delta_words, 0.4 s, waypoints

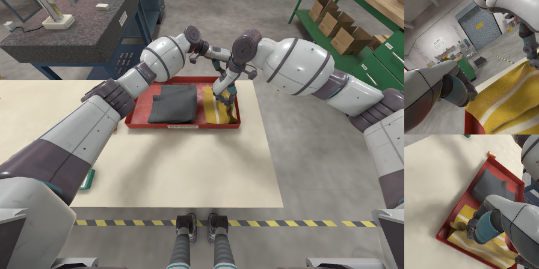R 126 507 448, 38 93 0, -93 38 0, 0, tips 20 44 154, 30 61 155, 6 62 154. L 134 506 649, 37 93 0, -93 37 1, 0, tips 19 -54 152, 31 -61 154, 5 -56 152. Base. Head 0 62. Camera 632, 0 88 47, 100 0 0

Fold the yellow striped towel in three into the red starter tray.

R left 24 down 10 tipright 1t507541482i497474487m501488493 L left 20 down 11 tipright 1 open 1t507467483i497526487m502506496 B500500500 E499500
